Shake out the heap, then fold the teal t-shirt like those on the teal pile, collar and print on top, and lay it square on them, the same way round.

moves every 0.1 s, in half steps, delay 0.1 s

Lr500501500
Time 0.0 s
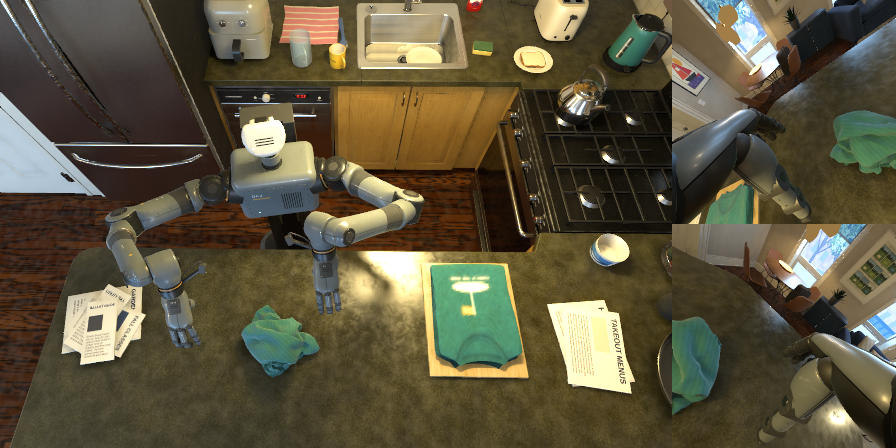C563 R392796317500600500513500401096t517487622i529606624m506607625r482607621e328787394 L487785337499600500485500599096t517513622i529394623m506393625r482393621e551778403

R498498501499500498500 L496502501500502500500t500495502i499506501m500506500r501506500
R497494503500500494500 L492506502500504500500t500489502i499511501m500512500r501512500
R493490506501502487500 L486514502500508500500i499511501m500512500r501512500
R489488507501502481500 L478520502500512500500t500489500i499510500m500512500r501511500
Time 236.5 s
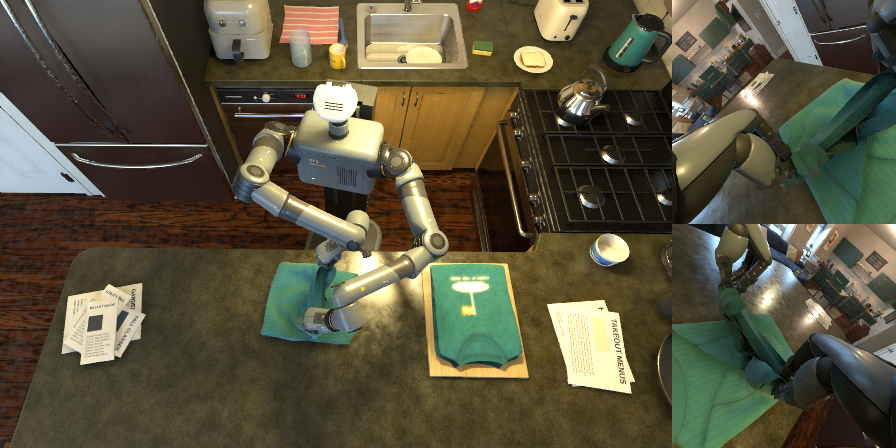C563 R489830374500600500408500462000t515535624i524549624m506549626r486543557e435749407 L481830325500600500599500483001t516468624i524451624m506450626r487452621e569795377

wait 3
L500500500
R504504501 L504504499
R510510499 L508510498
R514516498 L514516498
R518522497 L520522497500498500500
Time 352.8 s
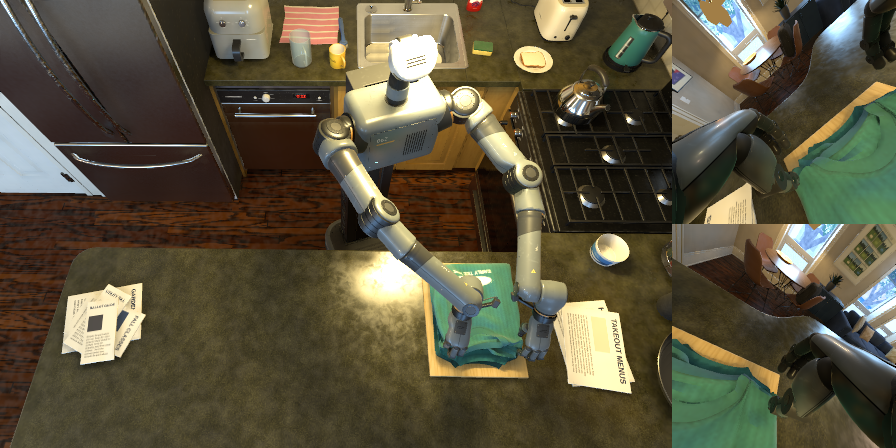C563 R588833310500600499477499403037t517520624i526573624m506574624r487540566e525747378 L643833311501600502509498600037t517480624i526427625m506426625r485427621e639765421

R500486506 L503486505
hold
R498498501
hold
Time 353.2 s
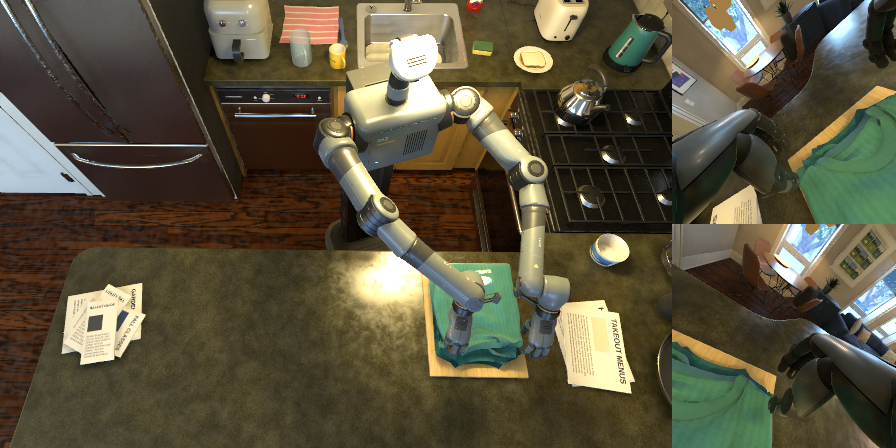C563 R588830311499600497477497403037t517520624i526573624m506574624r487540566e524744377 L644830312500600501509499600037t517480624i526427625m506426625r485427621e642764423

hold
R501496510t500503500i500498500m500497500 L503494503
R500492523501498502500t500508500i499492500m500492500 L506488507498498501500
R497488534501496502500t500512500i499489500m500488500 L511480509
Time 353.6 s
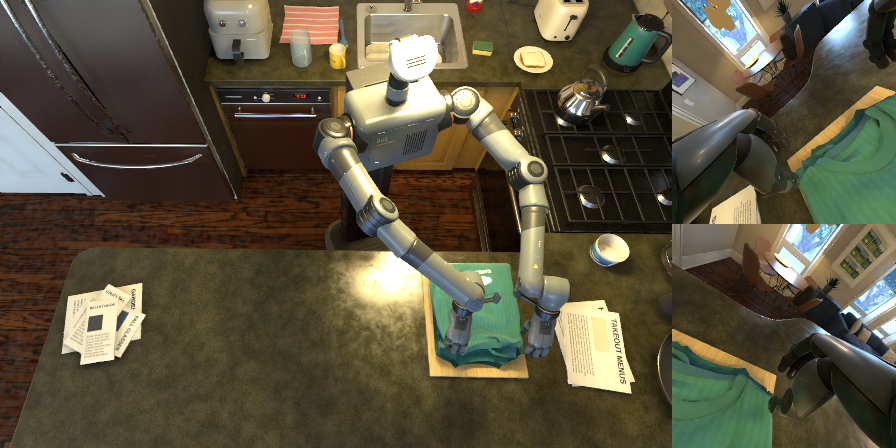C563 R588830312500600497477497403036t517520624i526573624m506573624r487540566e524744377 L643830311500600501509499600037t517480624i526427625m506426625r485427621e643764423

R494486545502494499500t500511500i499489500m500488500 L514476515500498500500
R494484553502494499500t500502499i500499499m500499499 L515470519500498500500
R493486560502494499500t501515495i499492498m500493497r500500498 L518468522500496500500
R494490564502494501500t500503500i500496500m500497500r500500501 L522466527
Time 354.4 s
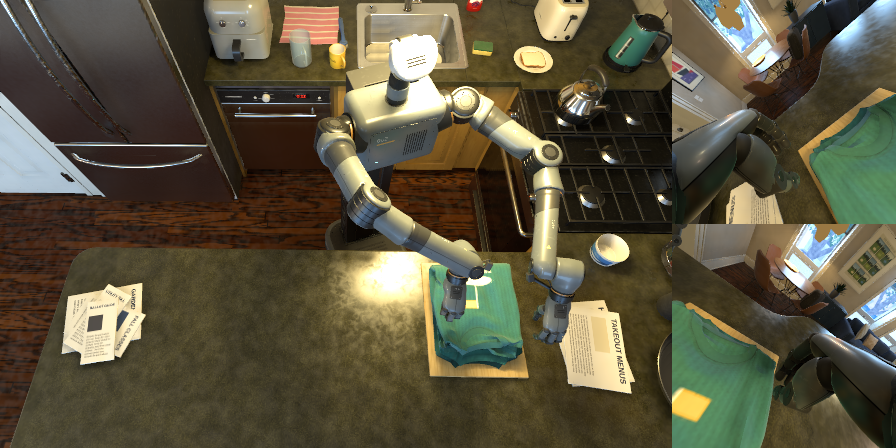C563 R587825335499600499485499401007t517535623i525559625m506558624r487540567e517729376 L651817320500600500505500600037t517480624i526427625m506426625r485427621e654758434

R496504561502492499500t501507498i500496499m500496499 L523470537500498500500
R496508561500492500500t502515494i499492497m500493497r500500497 L526472543500496500500
R498514561500492500500t500496501i500502501m500502501r500500501 L527474547
R498520561501490502500 L528472550501496502500
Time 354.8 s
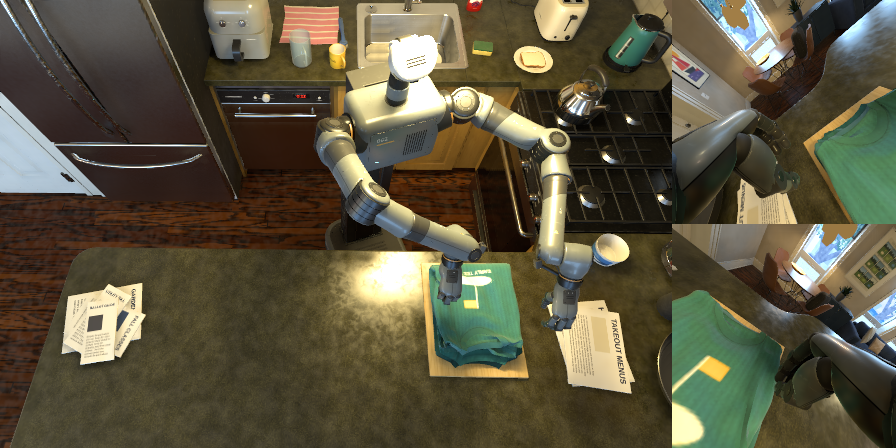C563 R586826348500600499491499400000t518543621i524554623m506553623r487540565e516725377 L657811329500600499503501600037t517480624i526427625m506426625r485427621e660754443

R497522559501490502500 L527474553
R496522553500492500500 L524476551502498499500
R497520544500494500500 L521478546502498499500
R497518534502496499500e516502506 L516486535
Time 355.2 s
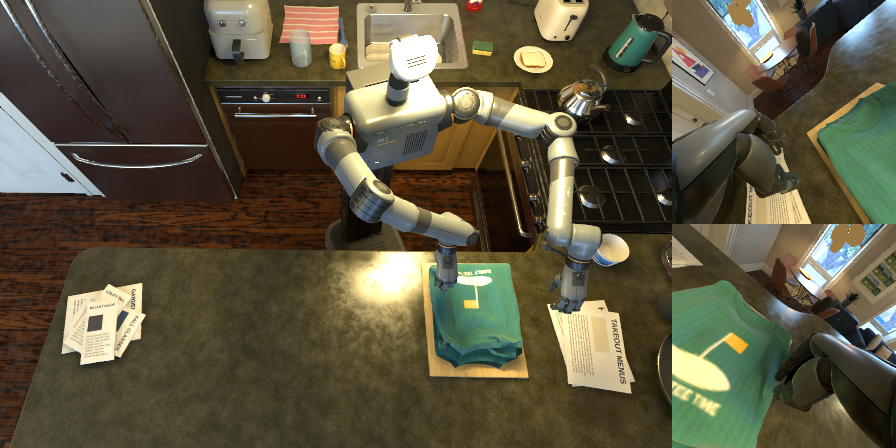C563 R586830361500600499498499400005t517536624i524558625m506557624r487540567e519725378 L663805340500600499500501600037t517480624i526427625m506426625r485427621e666750454

R498512523502496499500 L510490522501498502500
R499506511 L505496511
L501500504
R500500500
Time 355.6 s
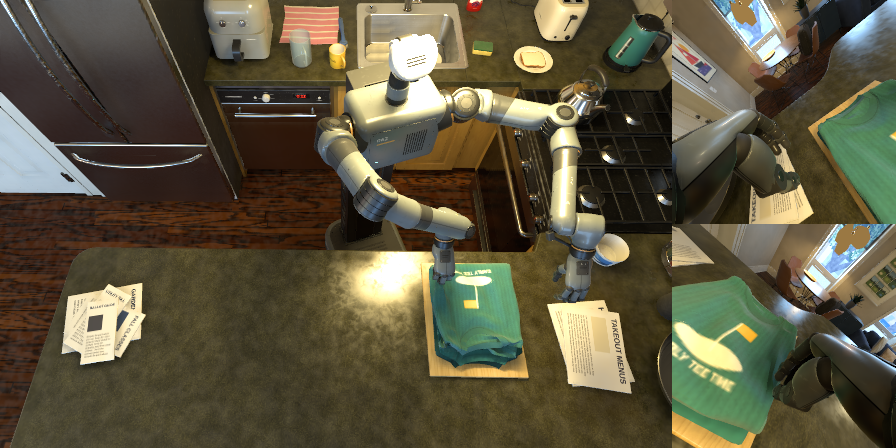C563 R586833367500600500501500400005t517536624i524558625m506557625r487540567e521725379 L666802346499600499499501600037t517480624i526427625m506426625r485427621e667747460

R500500500
hold
R501502502
R501506502
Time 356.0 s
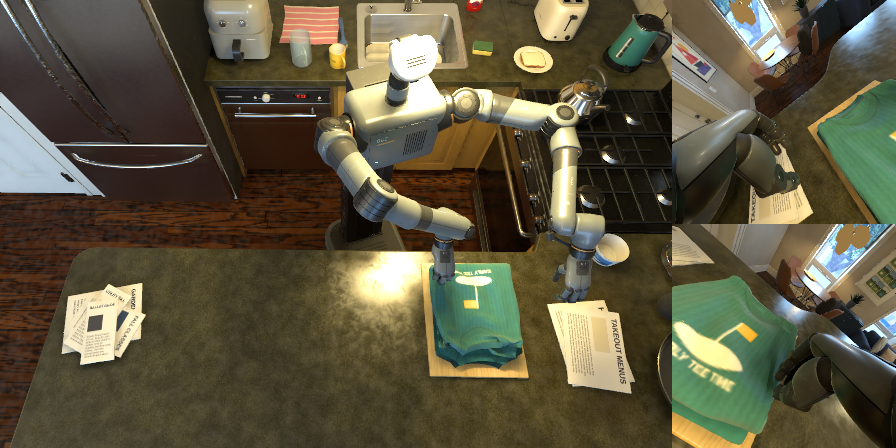C563 R586833367500600500501500400005t517536624i524558625m506557625r487540567e521726379 L665803346499600500499500600037t517480624i526427625m506426625r485427621e667747460

R499508502
R499510504
R499510504
R499510504
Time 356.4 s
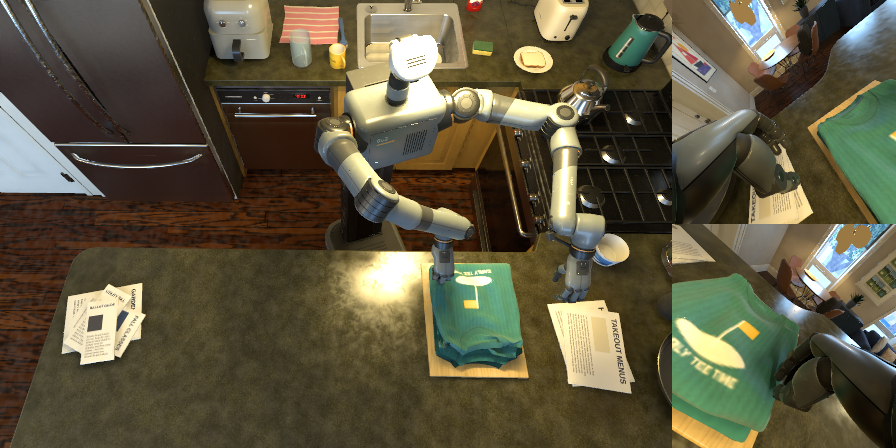C563 R586835368500600500501500400005t517536624i524558625m506557625r487540567e522727379 L665803346499600500499500600037t517480624i526427625m506426625r485427621e667747460

R499510504
R499510504
R499510504
R499510504
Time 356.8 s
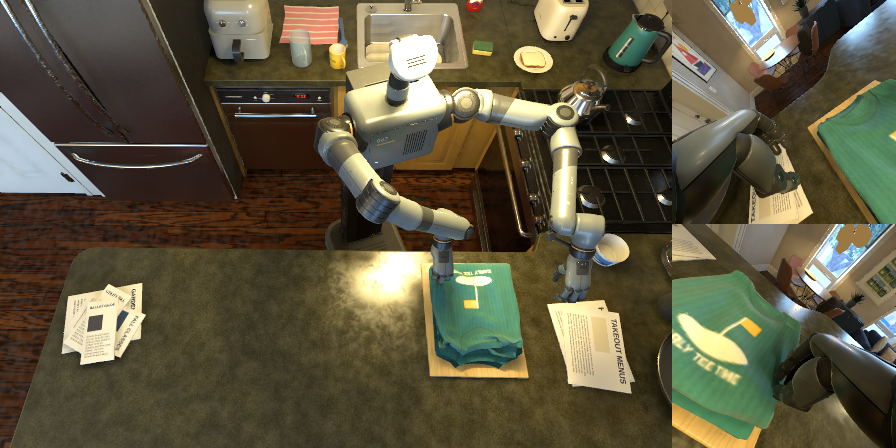C563 R586838369500600500501500400005t517536624i524558625m506557625r487540567e523728379 L665803346499600500499500600037t517480624i526427625m506426625r485427621e667747460

R499510504
R500510506
R500510506
R499510504
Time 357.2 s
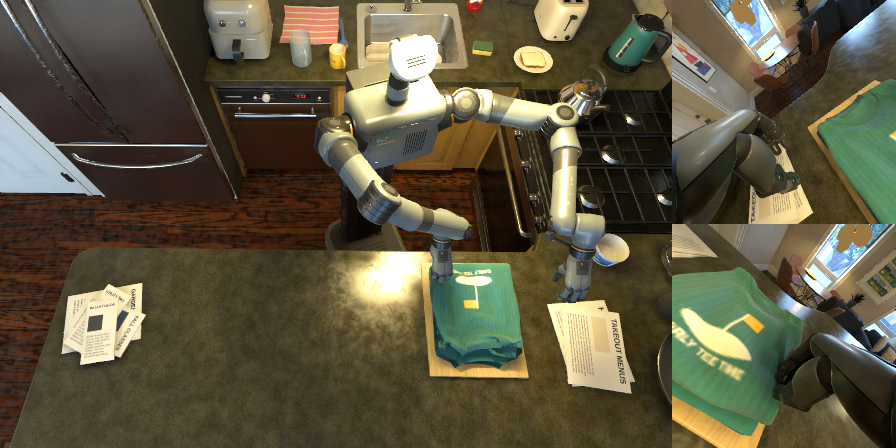C563 R586840370500600500501500400005t517536624i524558625m506557625r487540567e524730379 L665803346499600500499500600037t517480624i526427625m506426625r485427621e667747460

R499510504
R500510506
R500508506
R500508506
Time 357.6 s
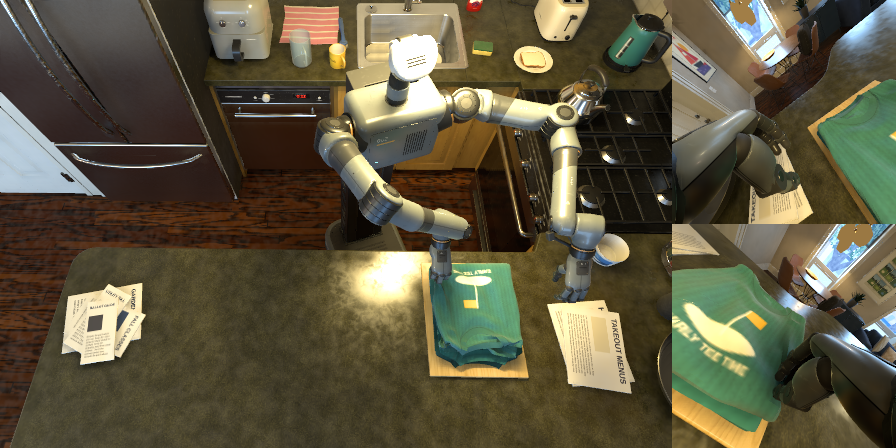C563 R586842371500600500501500400005t517536624i524558625m506557625r487540567e525731379 L665803346499600500499500600037t517480624i526427625m506426625r485427621e667747460

R500510506
R500510506498500501500
R500508506
R500508508
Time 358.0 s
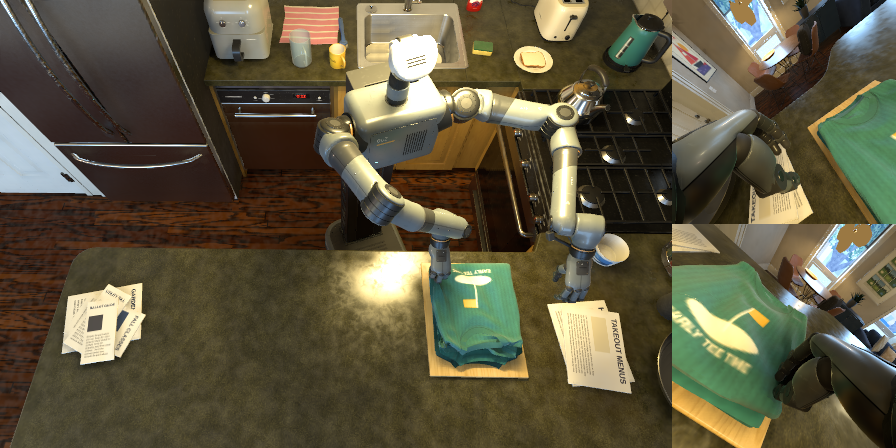C563 R586844372500600500501500400005t517536624i524558625m506557625r487540567e526733379 L665803346499600500499500600037t517480624i526427625m506426625r485427621e667747460

R500508508
R500508508
R500508508
R500508508
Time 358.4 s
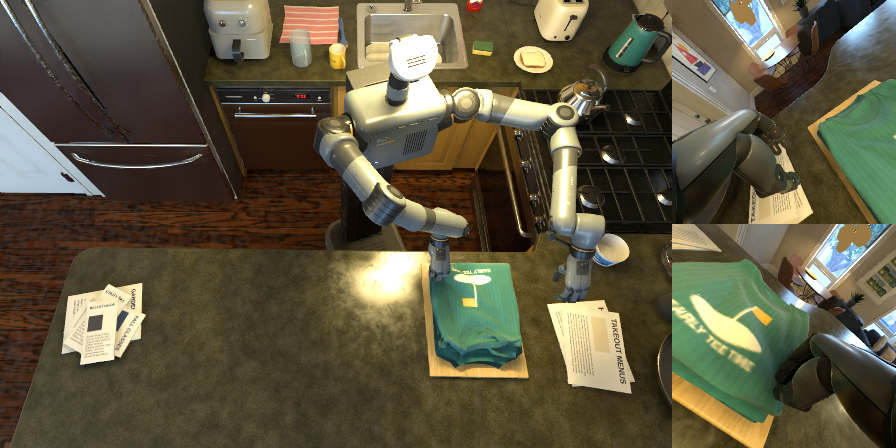C563 R586846374500600499501499400006t517536624i524558625m506557625r487540567e528734380 L665803346499600500499500600037t517480624i526427625m506426625r485427621e667747460

R500508508
R500508508
R500508508t499500500
R500508508
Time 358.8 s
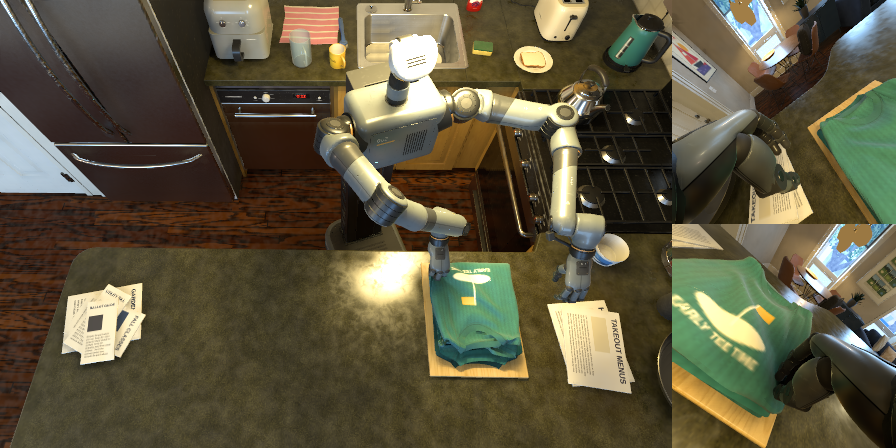C563 R586848376500600500501500400006t517536624i524558625m506557625r487540567e529735380 L665803346499600500499500600037t517480624i526427625m506426625r485427621e667747460

R500508506
R499504504
Ri500499499
R501502502
R501502502
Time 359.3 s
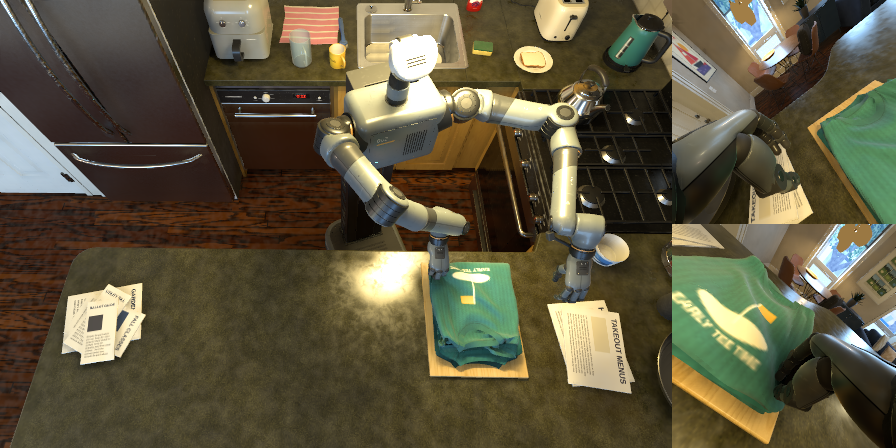C563 R586849377500600499501499400005t517537623i525558625m506558625r487540567e530736381 L665803346499600500499500600037t517480624i526427625m506426625r485427621e667747460

Ri500499500
hold
Rt500498501
hold
Ri500498500
R500488500
R498470501
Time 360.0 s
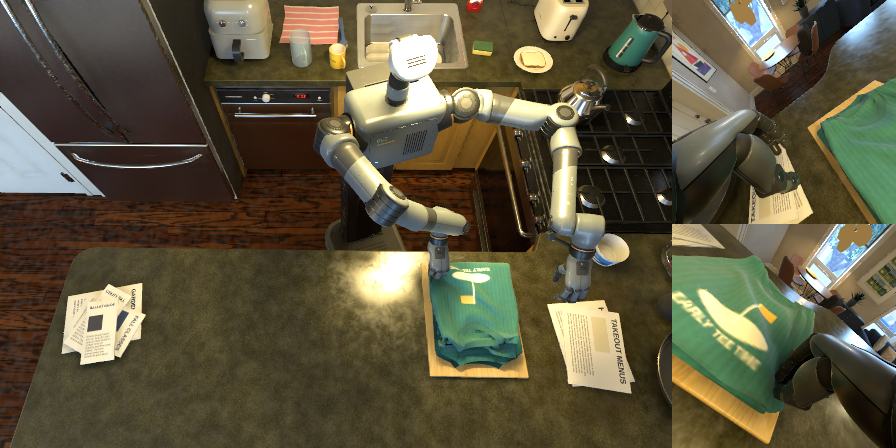C563 R586849377500600500501500400005t517536624i524558625m506558625r487540567e530737381 L665803346499600500499500600037t517480624i526427625m506426625r485427621e667747460

R498462501
R500460500502502499500t500500499i500501500
R500460500
R499462498
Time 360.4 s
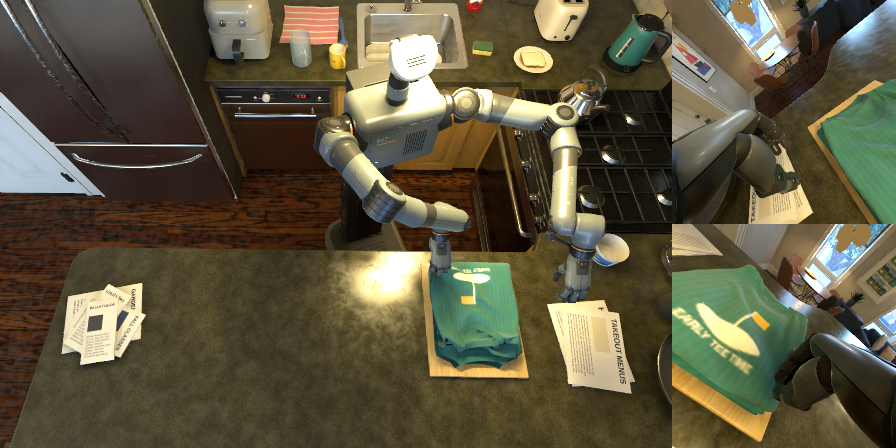C563 R586841377500600500500500400005t517535624i524557625m506558625r487540567e527731380 L665803346499600500499500600037t517480624i526427625m506426625r485427621e667747460

R500476500
R500490500
hold
hold
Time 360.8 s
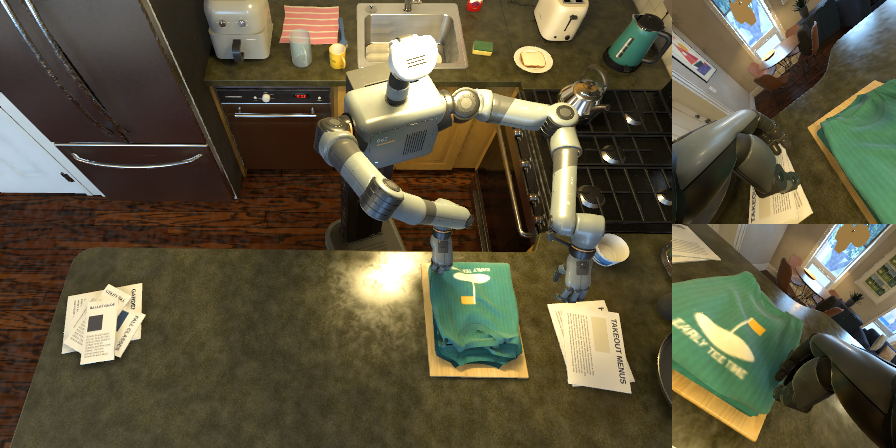C563 R586836377500600500500500400006t517536623i524558625m506558625r487540567e525727380 L665803346499600500499500600037t517480624i526427625m506426625r485427621e667747460

R498492499t500498500i500502500m500502500 Lt500501500i500499500m500499500r500499500
R495480497t500492500i501508500m500508500 Lt500507500i501493500m500493500r499493500
R495468495t500487500i501513500m500513500 Lt500512500i501488500m500488500r499488500
R492460492t500484500i502516500m500516500 Lt500516500i502484500m500484500r499485500
R487452489500498500500t500483500i502517500m500517500 Lt500518500i502483500m500483500r498483500
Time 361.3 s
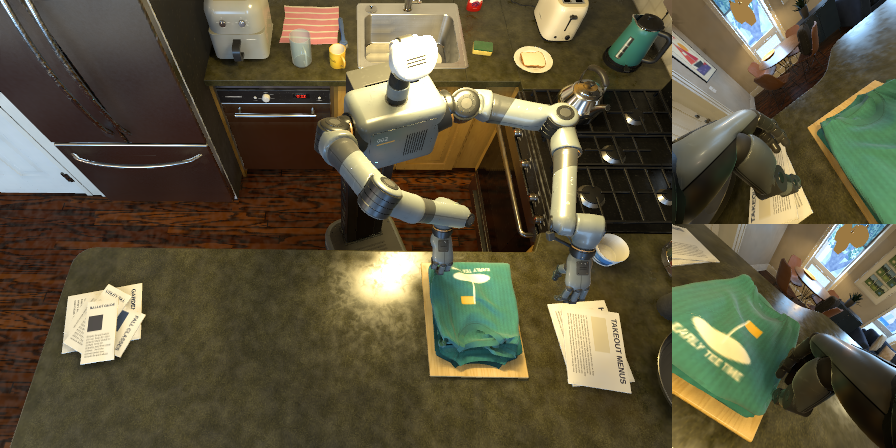C563 R586832376500600500500500400020t517529623i525565625m506565624r487540567e523724380 L665803346499600500499500600049t517486624i527420625m506420625r484420621e667747460

R482450488t500482500i502518500m500518500 Lt500518499i502483500m500483500r499486500
R480450487t500482500i502518500m500518500 Lt500516498i501488500m500484500r499484500
R477454485t500482500i502517500m500518500 Li501492498
R477456483t500483499i501513500m500517500
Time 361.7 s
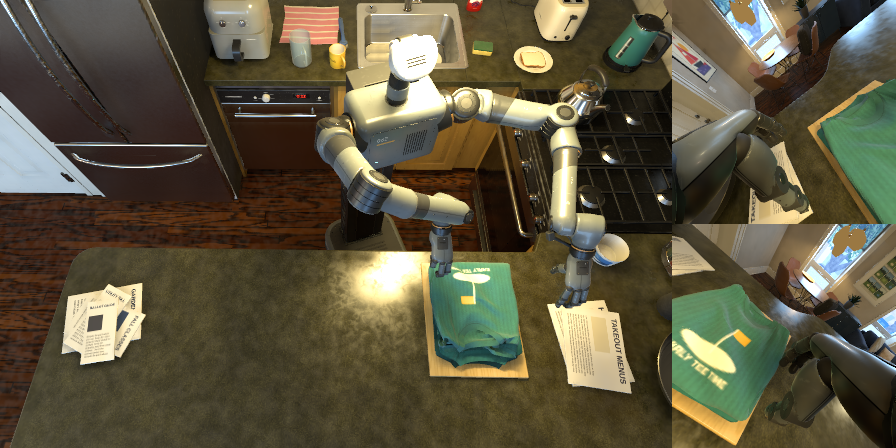C563 R582821373500600500501500400065t517507623i527588625m506588625r487540567e516717380 L665803346499600500499500600094t516508623i529398625m506398625r483400622e667747460

R474458482t500486498i501510499m500514499
R470460479i501507499m500508500
R465464478i500505499m500503500
R461466477
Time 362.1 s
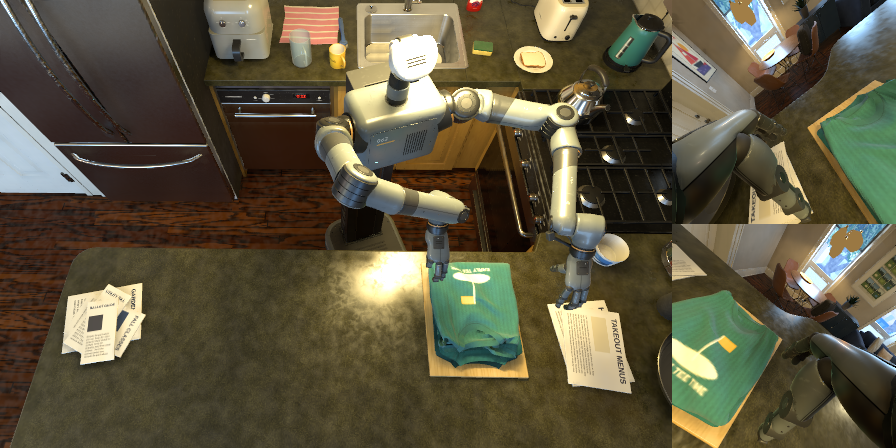C563 R576812369500600500501500400096t516488622i529604624m506606624r487540567e506710380 L665803346499600500499500600096t516513622i529398625m506393625r482394621e667747460

R458468476
R461472477
R463478479e457482510
R471486483
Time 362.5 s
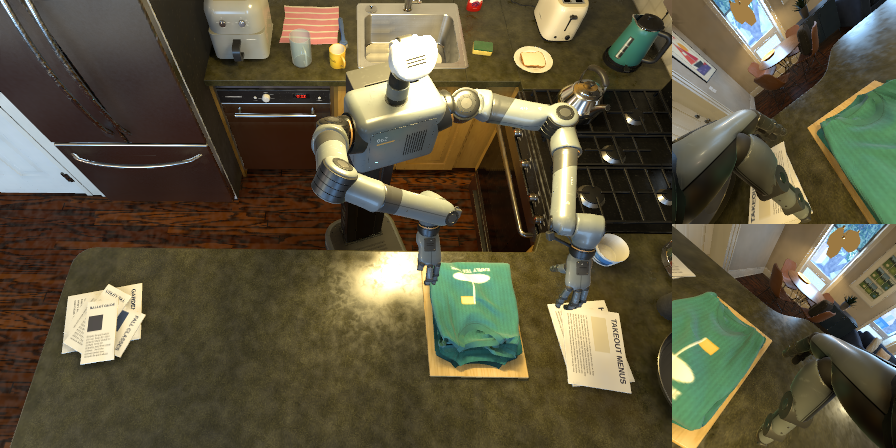C563 R567805364500600500501500400096t516487622i529606623m506607625r487540567e494706381 L665803346499600500499500600096t516513622i529398625m506393625r482394621e667747460

R480490489
R490494494
hold
hold
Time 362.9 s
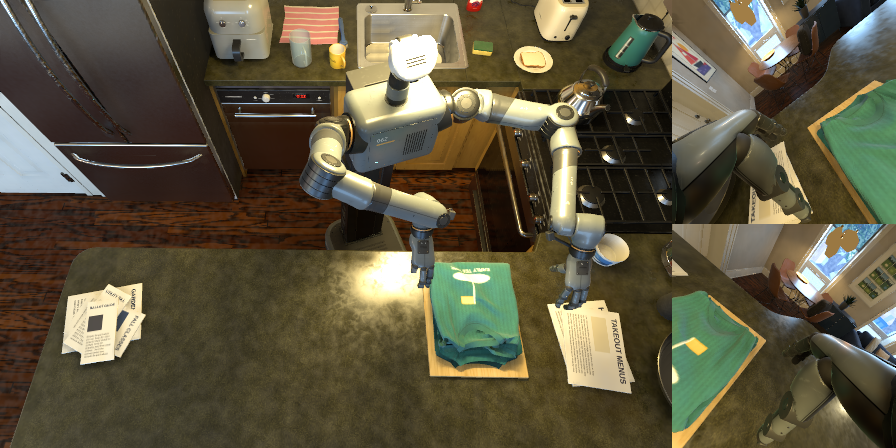C563 R563802362500600500501500400096t516487622i529606623m506607625r487540567e489704382 L665803346499600500499500600096t516513622i529398625m506393625r482394621e667747460

hold
hold
hold
hold
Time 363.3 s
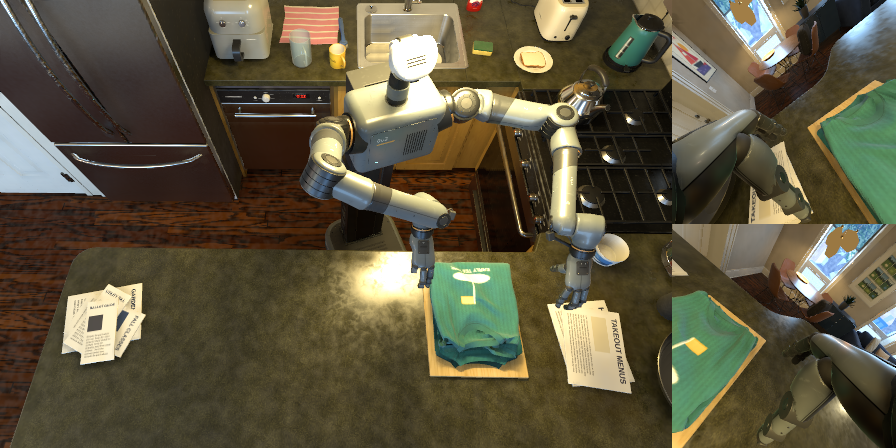C563 R563802362500600500501500400096t516487622i529606623m506607625r487540567e489704382 L665803346499600500499500600096t516513622i529398625m506393625r482394621e667747460

hold
hold
hold
hold
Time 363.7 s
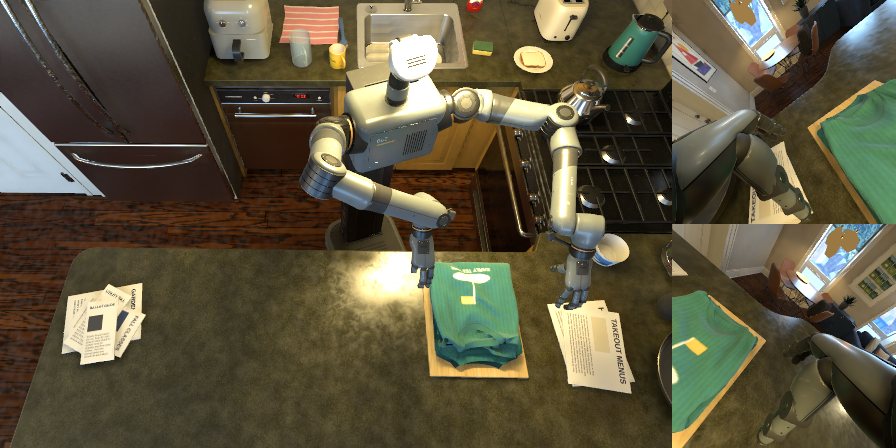C563 R563802362500600500501500400096t516487622i529606623m506607625r487540567e489704382 L665803346499600500499500600096t516513622i529398625m506393625r482394621e667747460

hold
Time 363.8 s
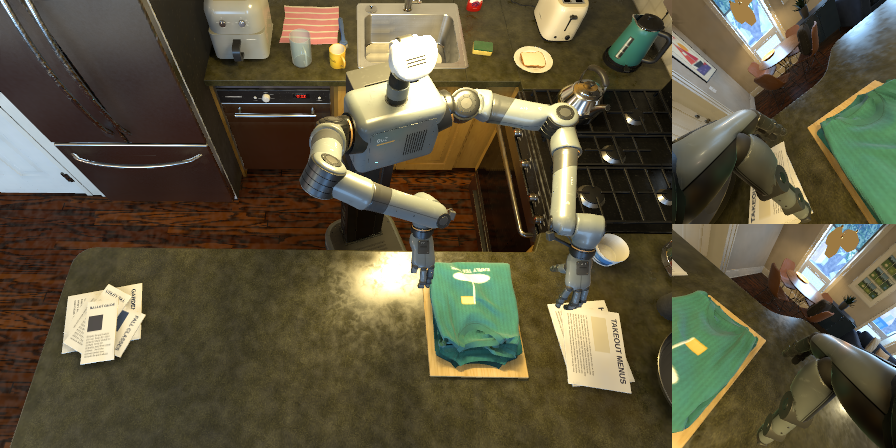C563 R563802362500600500501500400096t516487622i529606623m506607625r487540567e489704382 L665803346499600500499500600096t516513622i529398625m506393625r482394621e667747460

hold
hold
hold
hold
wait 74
done
